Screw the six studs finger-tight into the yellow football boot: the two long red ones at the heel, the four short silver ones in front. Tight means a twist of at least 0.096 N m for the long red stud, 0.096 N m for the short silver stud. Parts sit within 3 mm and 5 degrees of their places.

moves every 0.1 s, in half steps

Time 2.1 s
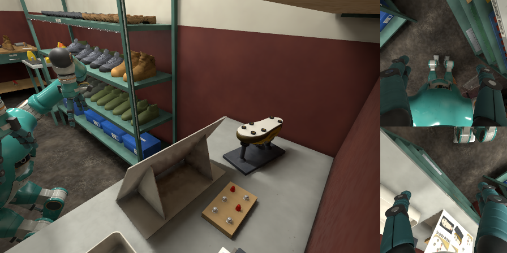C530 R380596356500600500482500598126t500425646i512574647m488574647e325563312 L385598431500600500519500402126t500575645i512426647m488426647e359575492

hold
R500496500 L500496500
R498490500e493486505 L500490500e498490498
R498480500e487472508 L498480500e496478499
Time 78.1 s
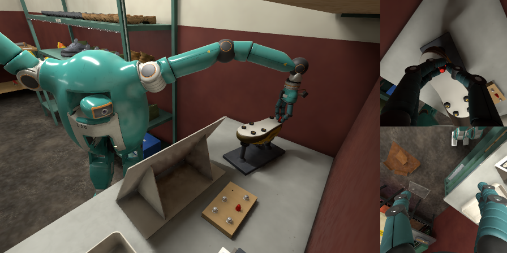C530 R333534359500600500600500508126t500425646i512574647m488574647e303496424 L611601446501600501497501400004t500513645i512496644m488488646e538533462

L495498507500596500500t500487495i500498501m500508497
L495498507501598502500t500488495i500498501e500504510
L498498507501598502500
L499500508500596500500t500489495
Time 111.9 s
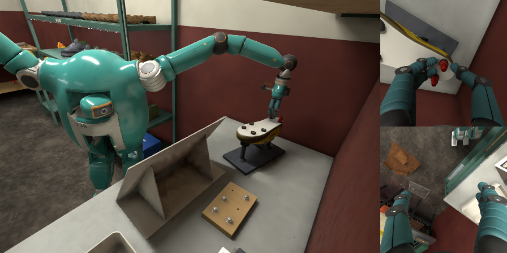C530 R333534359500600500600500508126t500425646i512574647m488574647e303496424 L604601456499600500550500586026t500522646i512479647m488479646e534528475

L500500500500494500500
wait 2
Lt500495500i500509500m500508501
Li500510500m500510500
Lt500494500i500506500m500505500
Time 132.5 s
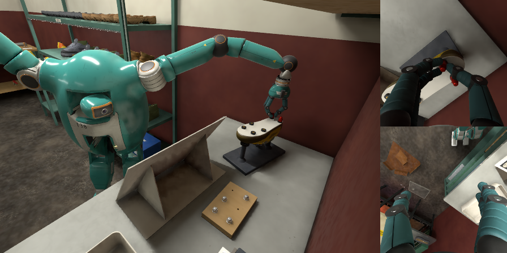C530 R333534359500600500600500508126t500425646i512574647m488574647e303496424 L605601456500600501599500488006t500513645i512491645m488490645e534530477

L497498500500588500500
L497498500500598500500
L497498500500598500500
L498498501498598501500
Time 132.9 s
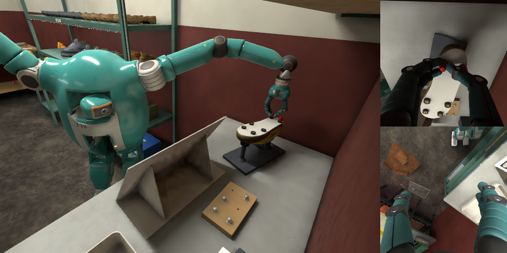C530 R333534359500600500600500508126t500425646i512574647m488574647e303496424 L605601456500600501568501427005t500513644i512491645m488490645e534532478

L498498501498600501500e500512510
L498498501500600500500
L500498503500598500500
L500498503500598500500
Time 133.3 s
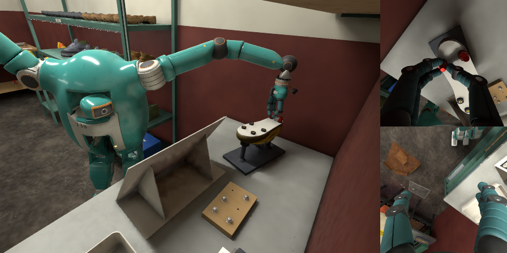C530 R333534359500600500600500508126t500425646i512574647m488574647e303496424 L604601456500600501498501400005t500513644i512491645m488490645e534534479

L500498503498596501500e499512508
L501498502498598501500
L501498502500598500500
L501498502500598500500
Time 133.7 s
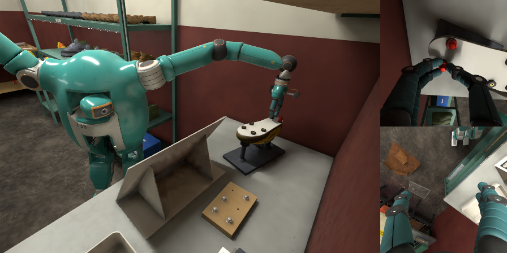C530 R333534359500600500600500508126t500425646i512574647m488574647e303496424 L604601456500600501431501428005t500513645i512491645m488490645e534535481

L500498500498598501500
L501498502498598501500e502512506
L501498502500592500500
L502498499500556500500
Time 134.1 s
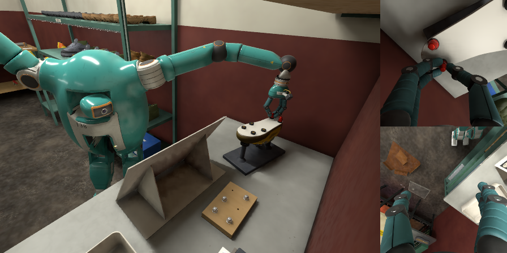C530 R333534359500600500600500508126t500425646i512574647m488574647e303496425 L604601456500600500400500492005t500513645i512491645m488490645e534537482

L502498499
hold
hold
L502498499500496500500t500489495i500507497m500508497
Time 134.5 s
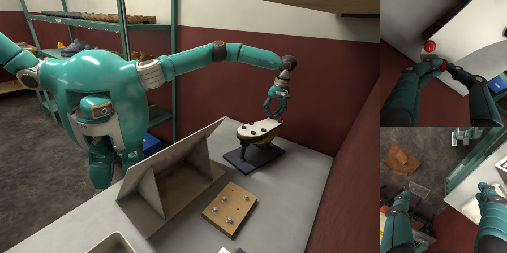C530 R333534359500600500600500508126t500425646i512574647m488574647e303496424 L604601456500600500400500501005t500513645i512491645m488490645e534537482

L502498499500488500500t500499500i500501500m500501500
L503500500500466500500t500502500i500498500m500498500
L502500499500442500500t500502500i500497500m500497500
L502500499500418500500t500503499i500495500m500496500e501498494
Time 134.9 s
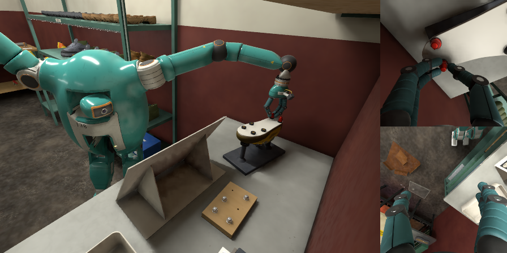C530 R333534359500600500600500508126t500425646i512574647m488574647e303496424 L604601456500600500403500476010t500516645i512489645m488488646e534536482

L502500499500400500500t500506500i500491501m500492501
L500500500500394500500t500507500i500491501
L500498500500392500500m500494500
L500500500502390499500t500502500e500494497
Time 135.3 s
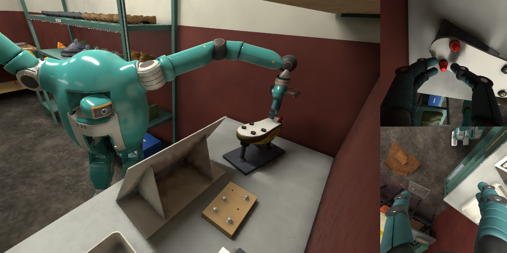C530 R333534359500600500600500508126t500425646i512574647m488574647e303496424 L605601456500600501458501409025t500523645i512480646m488481646e534535480

L500500500502390499500m500498500
L500500500500392500500
L500502500500396500500i500499501
L500502500499422498500
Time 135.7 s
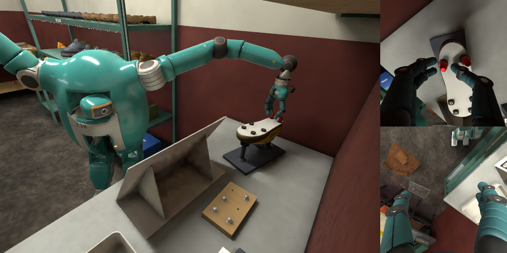C530 R333534359500600500600500508126t500425646i512574647m488574647e303496424 L604601456500600501529501404026t500523645i512479646m488479646e534533479

L499502498499452498500e500500503
L500500500500476500500
L500500500
hold
hold
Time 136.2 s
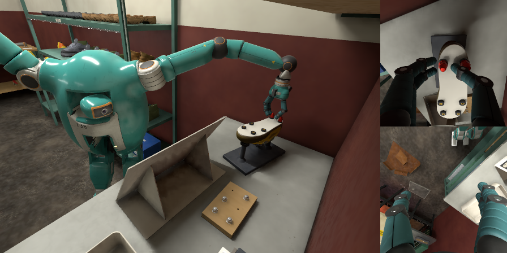C530 R333534359500600500600500508126t500425646i512574647m488574647e303496424 L604602456500600501550501413027t500523645i512478647m488479646e534533479

L498498501t500497500i500505499m500504500
L500498503t500489500i500512499m500511500
Lt500491500i500508500m500507500
L500500500500502500500t500495499i500505499m500504499
